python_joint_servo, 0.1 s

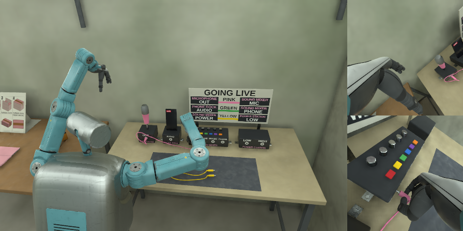R joints 115 70 -82 95 76 -100 120, 587 -447 29, 19 39 -90, -4 -92 -40, 1, tips 18 35 105, 18 58 108, 6 45 63. L joints 164 -10 -59 24 70 -115 33, 541 29 447, 0 0 -100, -100 0 0, 96, tips 15 12 123, 21 -106 124, 4 -106 125. Torso joints 85. Base. Camera -617 -589 967, 84 17 -51, 17 -98 -6
right.servo_j([2.007, 1.218, -1.435, 1.650, 1.327, -1.745, 2.093])
right.gripper.move(0.001)
right.move_thumb(0.018, 0.035, 0.105)
right.move_index(0.018, 0.058, 0.108)
right.move_middle(0.006, 0.045, 0.063)
left.servo_j([2.854, -0.176, -1.035, 0.414, 1.219, -2.002, 0.583])
left.gripper.move(0.096)
left.move_thumb(0.015, 0.012, 0.123)
left.move_index(0.021, -0.106, 0.124)
left.move_middle(0.004, -0.106, 0.125)
torso.move(0.085)
base.move(0.000, 0.000, 0.000)

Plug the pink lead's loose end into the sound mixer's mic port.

right.servo_j([2.006, 1.192, -1.434, 1.617, 1.320, -1.739, 2.082])
right.gripper.move(0.000)
right.move_thumb(0.020, 0.048, 0.099)
right.move_index(0.022, 0.043, 0.099)
left.servo_j([2.852, -0.176, -1.036, 0.411, 1.218, -1.999, 0.580])
